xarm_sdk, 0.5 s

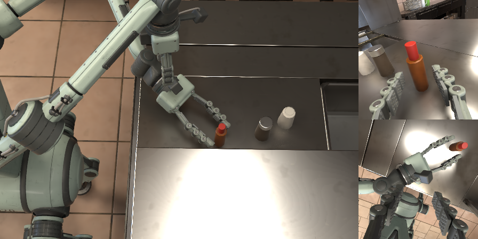R 571 37 229, 0 0 -100, 20 -98 0, 54. L 692 -32 40, 74 -61 -30, -64 -77 0, 52. Camera 616 -558 1182, -1 44 -90, 100 2 0
right.set_servo_cartesian([571.3, 37.5, 228.6, -179.9, -0.2, 11.3])
right.set_gripper_position(396)
left.set_servo_cartesian([692.4, -31.8, 39.8, -179.6, -72.5, -39.9])
left.set_gripper_position(380)

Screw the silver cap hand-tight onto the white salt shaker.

right.set_servo_cartesian([569.6, 42.2, 217.3, -179.9, -0.2, 25.4])
left.set_servo_cartesian([690.9, 17.1, 60.8, -179.3, -72.8, -44.0])
left.set_gripper_position(402)
